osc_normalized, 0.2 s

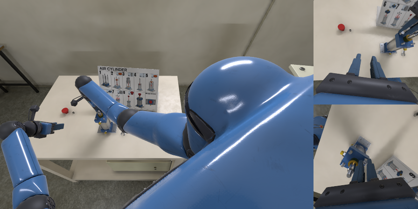R 681 -199 169, 1 0 -100, 100 -6 1, 12. L 723 10 207, 31 -48 -82, -84 -54 0, 30. Base. Head -48 52. Camera 81 -55 877, 41 -46 -79, -74 -67 0

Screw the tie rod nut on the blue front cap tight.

[0.000, 0.000, 0.000, 0.000, 0.000, 0.000, 0.42, 0.000, 0.000, 0.000, 0.000, 0.000, 0.000, 0.35, 0.000, 0.000, 0.000, 0.000, 0.000]
